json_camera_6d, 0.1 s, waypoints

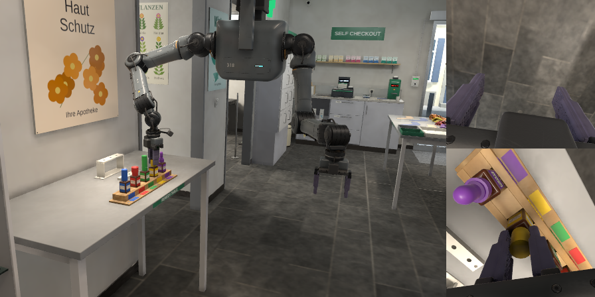R -333 63 1731, -3 97 24, 69 20 -70, 25. L 385 155 1292, -3 97 24, -96 -10 27, 94. Base. Camera 1473, 3 -97 -24
{"right": {"position": [-0.333, 0.063, 1.731], "rotation": [0.722, -0.145, 0.677, 0.691, 0.197, -0.695], "gripper": 0.025}, "left": {"position": [0.385, 0.155, 1.292], "rotation": [-0.287, 0.221, -0.932, -0.957, -0.099, 0.271], "gripper": 0.094}, "base": [0.000, 0.000, 0.000]}

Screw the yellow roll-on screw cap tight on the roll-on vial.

{"right": {"position": [-0.334, 0.063, 1.730], "rotation": [0.863, -0.096, 0.496, 0.504, 0.225, -0.834], "gripper": 0.036}, "left": {"position": [0.384, 0.154, 1.292], "rotation": [-0.287, 0.221, -0.932, -0.957, -0.099, 0.271], "gripper": 0.094}, "base": [0.000, 0.000, 0.000]}
